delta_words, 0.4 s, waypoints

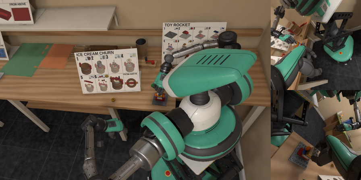R 34 989 716, -26 96 0, -25 -7 -97, 14, tips 15 27 124, 15 66 125, 7 45 62, -10 43 56, -22 42 51. L -203 954 423, 0 100 0, -94 0 -35, 29, tips 15 -16 124, 15 -77 125, 6 -43 74, -10 -40 66, -22 -39 59. Base. Camera 1076, -10 79 60, 99 12 0

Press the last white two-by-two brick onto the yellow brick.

R left 1 down 5 near 1 tipnear 1 close 14t504536485i507464484m500499501r500500500l500500500 L left 1 away 1 tipaway 0 open 1t500500500i500500500m500499499r500499499l500500499 B500500500
